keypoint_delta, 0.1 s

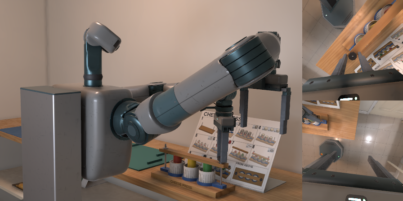R 351 262 1313, 0 100 0, 70 0 -72, 128. L 280 446 1617, -1 100 0, -9 0 100, 44. Base. Camera 592, 0 14 99, 100 -1 0

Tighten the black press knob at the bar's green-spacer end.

R500500500500500499500500499 L499500500464500483539500515 B500500500
